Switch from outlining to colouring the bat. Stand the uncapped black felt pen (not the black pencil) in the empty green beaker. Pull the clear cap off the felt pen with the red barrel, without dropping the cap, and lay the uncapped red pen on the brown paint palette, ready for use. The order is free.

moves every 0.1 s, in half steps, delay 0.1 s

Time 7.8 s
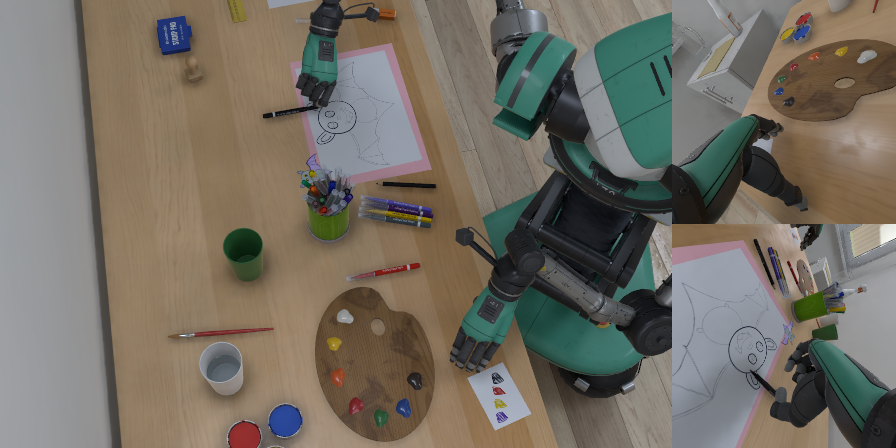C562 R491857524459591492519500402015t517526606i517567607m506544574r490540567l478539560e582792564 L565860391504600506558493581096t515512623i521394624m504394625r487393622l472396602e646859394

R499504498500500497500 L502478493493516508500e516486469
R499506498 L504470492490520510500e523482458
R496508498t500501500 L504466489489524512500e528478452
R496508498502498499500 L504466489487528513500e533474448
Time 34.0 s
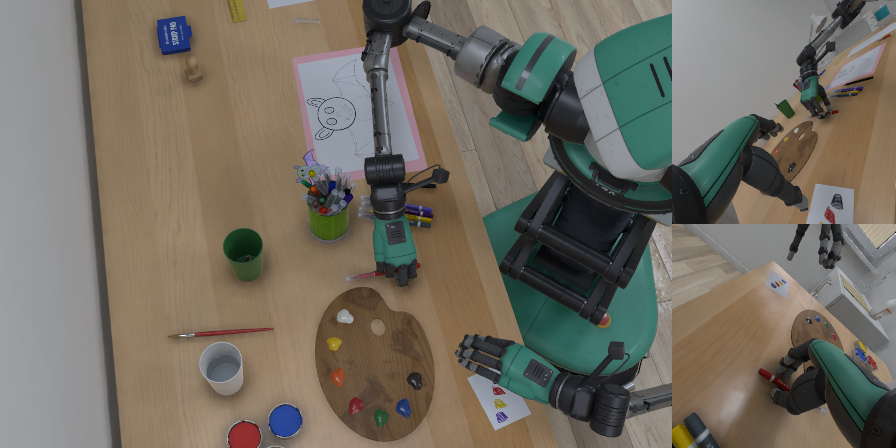C562 R534866428500600500519500402023t515528625i524566626m506566625r490540566l478539559e530810535 L569843371459587528572550452096t515512623i521394624m504394625r487393622l472396602e673850371

hold
Rt499500500
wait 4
Rt499502500i500497500m500498500
Rt500505500i500494500m500495500
Ri500493500m500495500
Rt500506500i500493500m500495500
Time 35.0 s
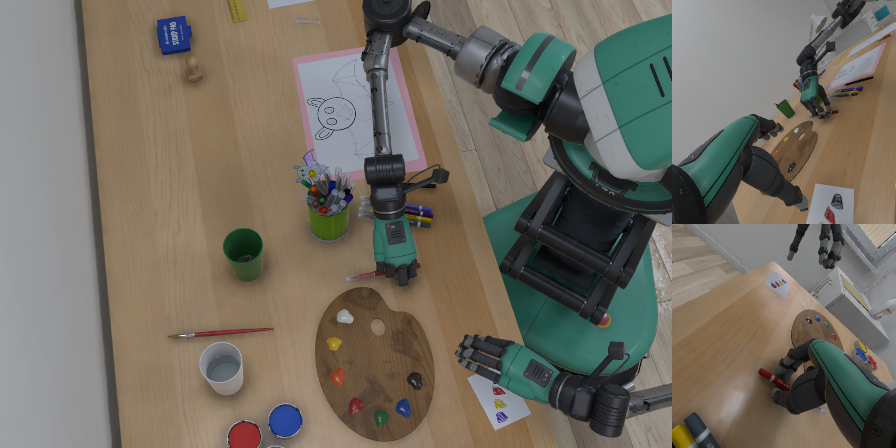C562 R534866428500600500519500402017t515530625i524562626m506563626r490540566l478539559e530810535 L569843371459587528572550452096t515512623i521394624m504394625r487393622l472396602e673850371

Rt500506500i500493500m500495500
Rt500506500i500493500m500495500
Rt500506499i500494499m500494499
R500502500t500501499i500498499m500494500
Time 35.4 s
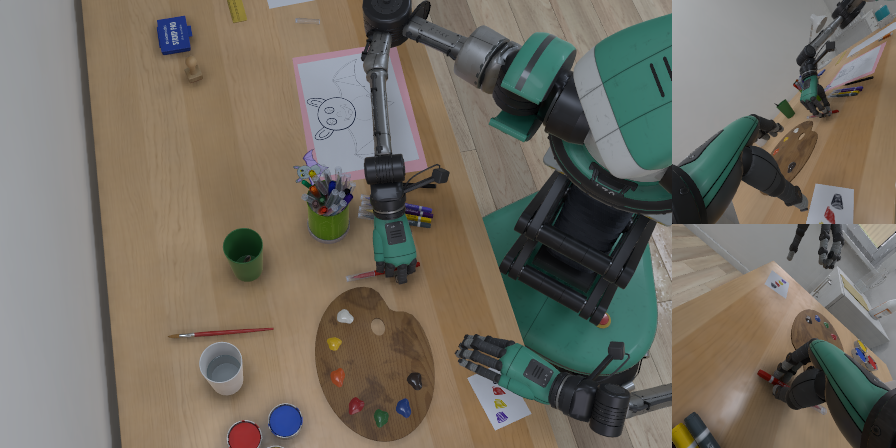C562 R534866428500600500519500402007t515534625i524555627m506557626r490540566l478539559e530810535 L569843371459587528572550452096t515512623i521394624m504394625r487393622l472396602e673850371

Rm500497500
Rt501510497i498493498m500498499
Rt501513497m500499498r500501498l501500498
Rr500500497
